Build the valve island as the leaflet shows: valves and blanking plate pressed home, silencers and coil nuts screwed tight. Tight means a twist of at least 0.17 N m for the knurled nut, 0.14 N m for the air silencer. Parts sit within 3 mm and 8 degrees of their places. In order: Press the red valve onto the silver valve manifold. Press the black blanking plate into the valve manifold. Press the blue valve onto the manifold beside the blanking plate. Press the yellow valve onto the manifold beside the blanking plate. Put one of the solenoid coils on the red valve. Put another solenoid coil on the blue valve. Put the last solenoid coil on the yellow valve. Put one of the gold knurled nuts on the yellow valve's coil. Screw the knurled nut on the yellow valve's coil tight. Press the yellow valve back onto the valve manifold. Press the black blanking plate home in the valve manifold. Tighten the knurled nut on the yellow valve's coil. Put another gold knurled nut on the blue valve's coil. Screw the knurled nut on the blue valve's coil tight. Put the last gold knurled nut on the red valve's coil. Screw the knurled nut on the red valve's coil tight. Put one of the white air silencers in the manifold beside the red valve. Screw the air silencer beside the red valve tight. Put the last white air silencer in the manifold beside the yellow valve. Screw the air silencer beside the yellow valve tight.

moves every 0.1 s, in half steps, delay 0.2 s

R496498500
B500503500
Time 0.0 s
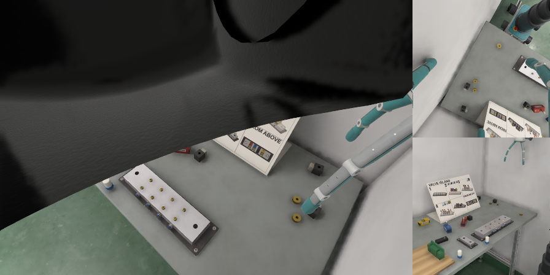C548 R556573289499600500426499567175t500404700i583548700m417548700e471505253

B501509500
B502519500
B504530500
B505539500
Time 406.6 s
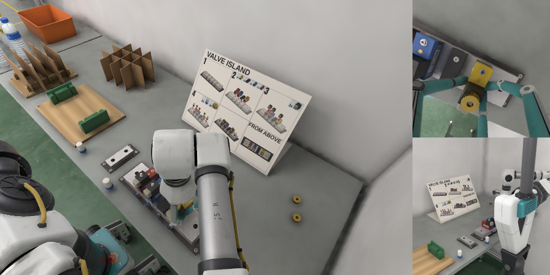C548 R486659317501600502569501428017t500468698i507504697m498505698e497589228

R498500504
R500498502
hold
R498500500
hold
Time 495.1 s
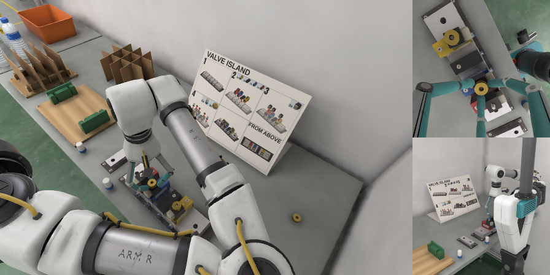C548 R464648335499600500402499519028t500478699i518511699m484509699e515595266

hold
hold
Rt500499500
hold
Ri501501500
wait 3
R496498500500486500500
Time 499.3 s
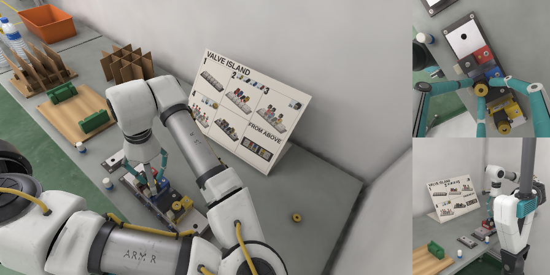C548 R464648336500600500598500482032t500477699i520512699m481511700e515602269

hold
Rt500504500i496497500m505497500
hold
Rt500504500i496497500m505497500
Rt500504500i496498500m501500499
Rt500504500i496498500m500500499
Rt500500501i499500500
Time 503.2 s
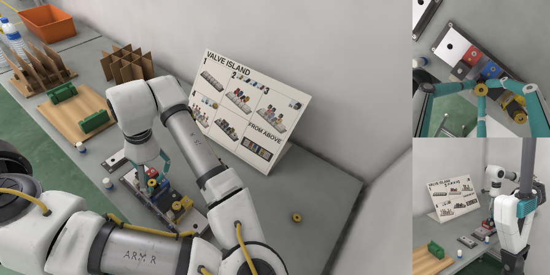C548 R464648335499600500580500441020t500484698i514507699m486509699e515602268

R494496501500538500500
R496496500500538500500
R496496500500538500500
R496496500500536500500
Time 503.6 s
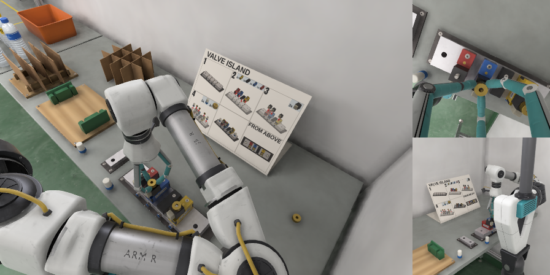C548 R464648335500600500565500424020t500484699i514508699m486508699e515602269

R494498501500538500500
R496496500500538500500
R496496500498538500500
R496496500498530500500
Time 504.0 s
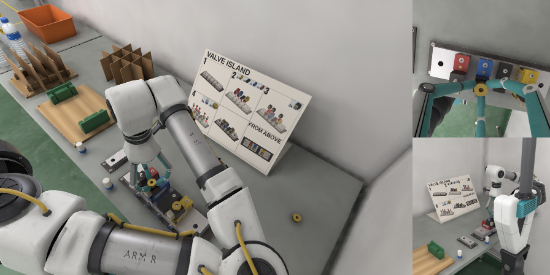C548 R464648335500600500545500411020t500484698i514508699m485508699e515602269

R496496500500518500500
hold
hold
hold
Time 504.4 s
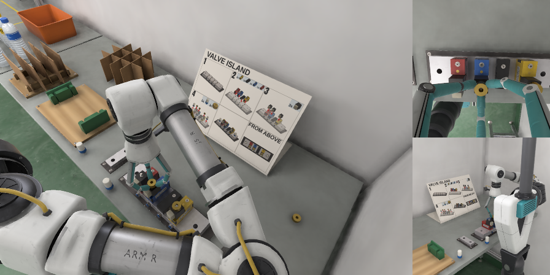C548 R464648335500600499533500406020t500483699i514508699m485508699e515601269

R496496500500516500500
R494496501500544500500
R496496500500570500500
R496496500498584500500
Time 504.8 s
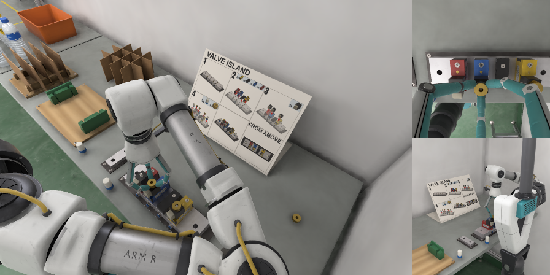C548 R464648335499600500523500403020t500483699i514508699m485508699e515601268

R496496500498588500500
R496496500500588500500
R496496500500588500500
R496496500500588500500
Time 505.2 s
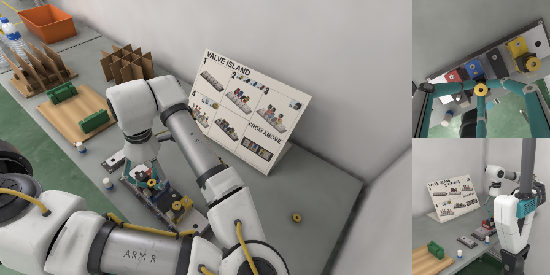C548 R464648335499600499472499404020t500483699i514508699m485508699e515601268

R496496500498588500500
R496496500498588498500
R496496500500588498500
R496496500500588498500
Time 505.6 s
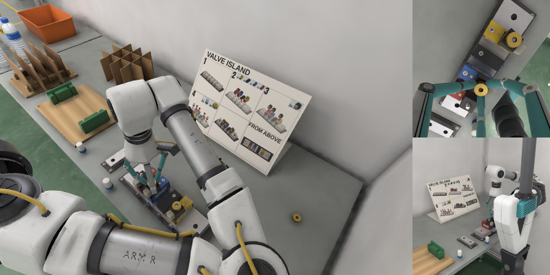C548 R464648335499600499426498433020t500483699i514508699m485508699e515601268

R496496500500588500500
R496496500500588500500
R496496502500588500500
R496496500500588500500
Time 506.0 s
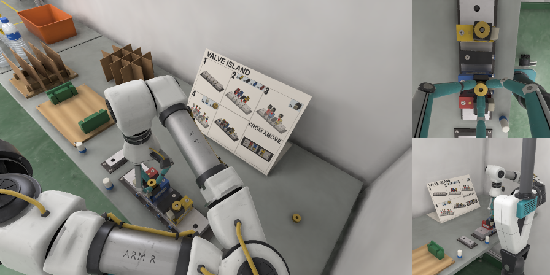C548 R464648335499600500402499480020t500483699i514508699m485508699e515600268

R496496502500588500500
R496496500500588500500
R496496500500572500500
R496496500500544500500
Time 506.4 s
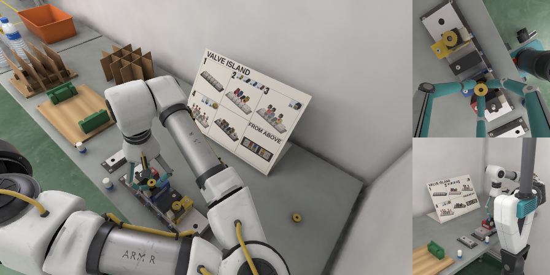C548 R463648335499600500406499534020t500483699i514508699m485508699e515600268

hold
hold
hold
R496498500t500505499i492497498m507495498
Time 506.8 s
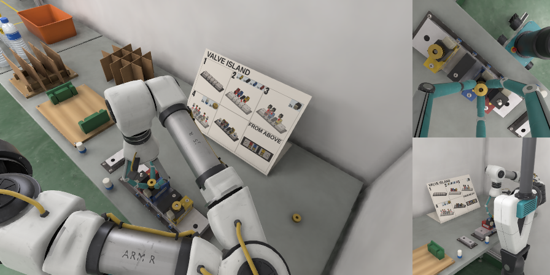C548 R463648335499600501414499551021t500483699i514508699m485508699e515600268

Rt500502499i497499499m502498499
Rt500499500i501500500m499500500
Rt500499500i501501500m499501500
Rt500498500i502501500m499501500
Rt500498500i502502500m498501500
Rt500497500m498501500
Rt500498500i503502500m497502500
hold
Rt500499501i502501500
hold
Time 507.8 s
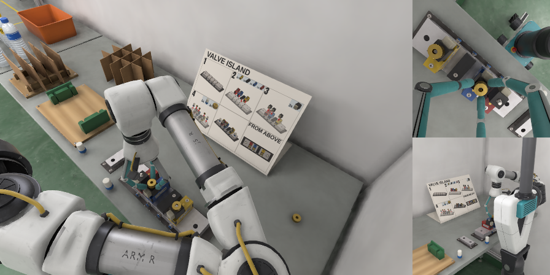C548 R463648335499600501414499551031t500478699i519511699m480511700e515600268

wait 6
R498498500500486500500
R498498500500462500500
R498498500500440500500
R496498500500428500500
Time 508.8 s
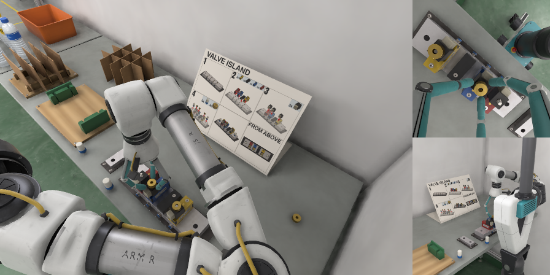C548 R463648335499600501412499547032t500477700i519511700m480511700e515600267

R496498500500426500500
R496496500502424500500
R498496500502424500500
R498498500502424498500
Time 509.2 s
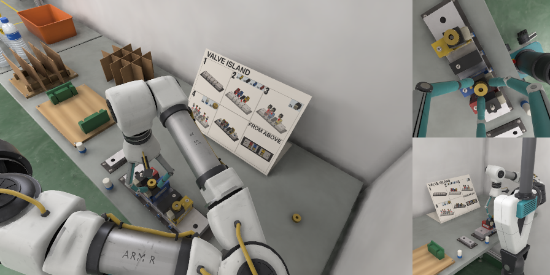C548 R463648335498600500400498506032t500477700i519511700m480511700e515601268

R498498500500426498500
R496498500500426498500
R496498500500426500500
R496498500500424500500
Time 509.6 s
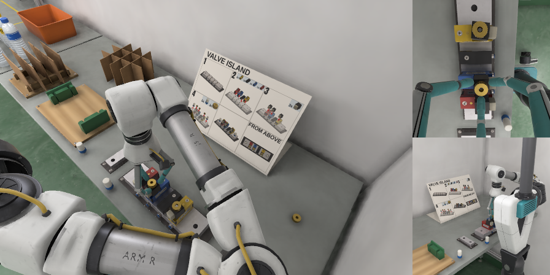C548 R464648335499600500408499461032t500477700i519511700m480511700e515602268

R496498500500424500500
R496498502500424500500
R496498500500426500500
R496498500500426500500
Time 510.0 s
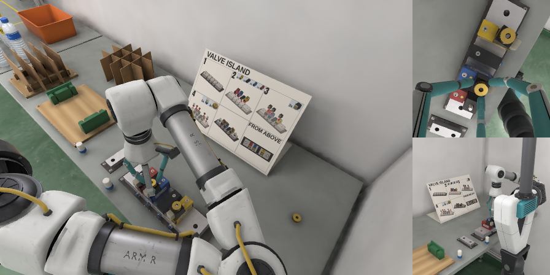C548 R464648335499600500436499423032t500477700i519511700m480511700e515603269

R496496500502426500500
R496496500502424500500
R498498500502424500500
R498498500500424500500
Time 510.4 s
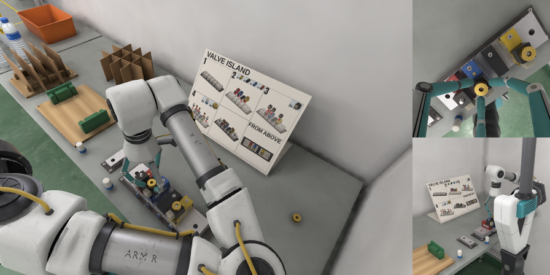C548 R464648335499600500477499403032t500477700i519511700m480511700e515604269

R496498500500426500500
R496498500500426500500
R496498500500426500500
R498498500500424500500
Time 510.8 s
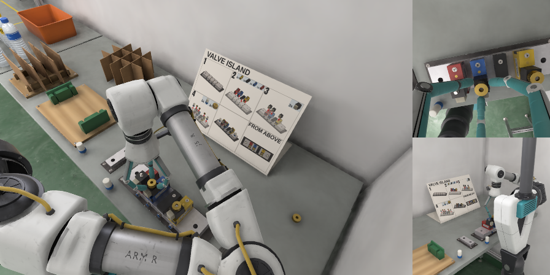C548 R464648335499600499523500403032t500477700i519511700m480511700e515605270

R498498500500424500500
R496498500502424500500
R496498500502426500500
R496498500502440500500
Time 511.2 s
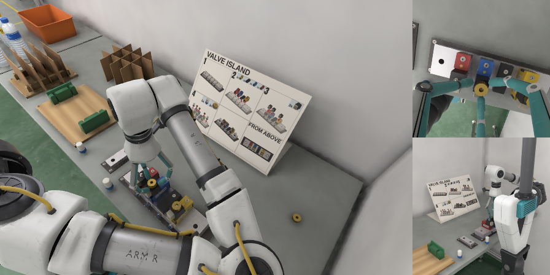C548 R464648335499600499564500423032t500477700i519511700m480511700e515606270

R496498500500464500500
hold
hold
hold
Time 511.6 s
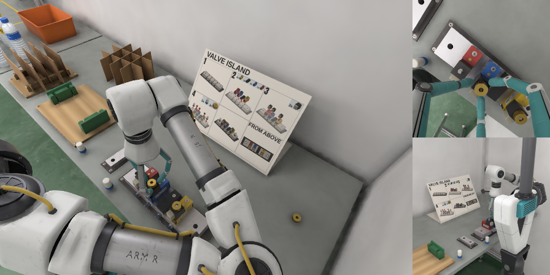C548 R464648335499600500585500448032t500477700i519511700m480511700e514607271

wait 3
Rt500506500i496497500m505498500
hold
Rt500506500i496498500m505498500
Rt500506500i495498500m504497500
Rt500501500i499500500m501499500
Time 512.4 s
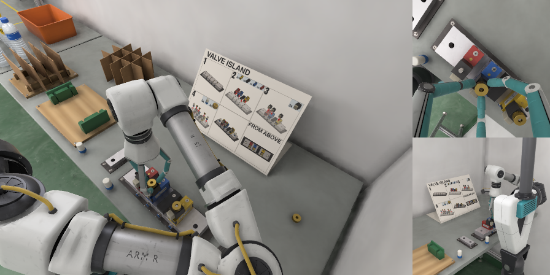C548 R464648335499600499586500448023t500483700i516509700m484509700e514607271

Rt500505498i494496498m506496498
Rt500509496i489493495m511493495
hold
hold
hold
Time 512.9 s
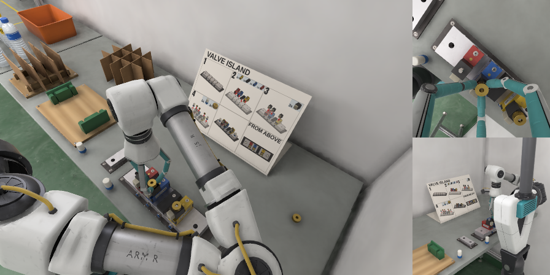C548 R464648335499600499586500448020t500485699i514509699m485509699e514607271

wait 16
R498496500500516498500
R498496500500548498500
R496496500500578500500
R496496500500594500500
R496496500500596500500
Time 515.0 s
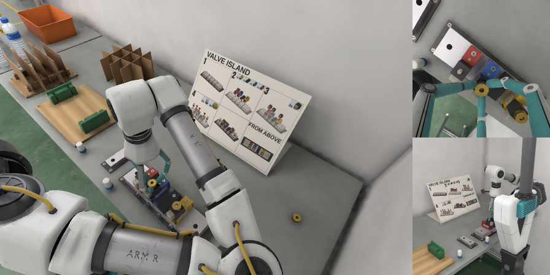C548 R464648335500600499576500435020t500485699i515508699m486509699e515607270

R496496500498596500500
R496496500498598500500i488495497m509492497
R498496500500598500500
R496496498500598498500
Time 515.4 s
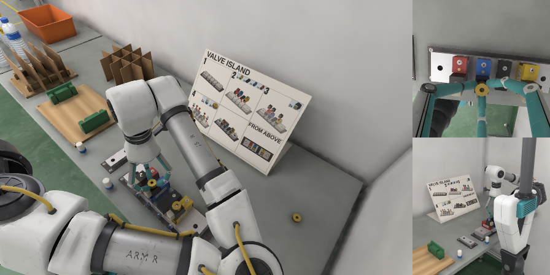C548 R464648335499600499527500404020t500485699i515508699m486509699e515606270

R496496498500596500500
R496496498498596500500
R496496500498596500500
R496496500498598500500
